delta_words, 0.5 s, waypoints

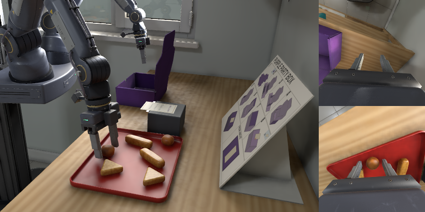R -129 411 672, 15 98 -9, 49 0 87, 61. L -66 328 1431, 17 99 0, -3 0 100, 50. Base. Camera 437, 2 38 93, 100 -5 0

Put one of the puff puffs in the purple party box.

R down 7 tipaway 0 close 3 L right 0 tipaway 0
